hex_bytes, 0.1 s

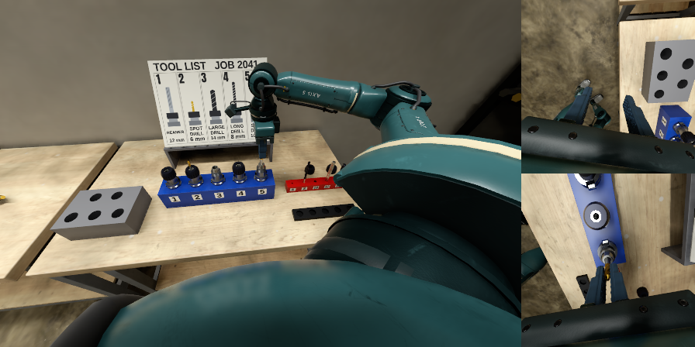R 5 343 424, -1 100 0, -11 0 99, 9. L -502 282 102, 0 100 0, 17 0 99, 50. Base. Head -40 46. Camera 1334, 0 72 70, 100 0 0

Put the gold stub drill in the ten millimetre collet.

8007FE81B800800800FFF8008008008008008008BF800800800800800
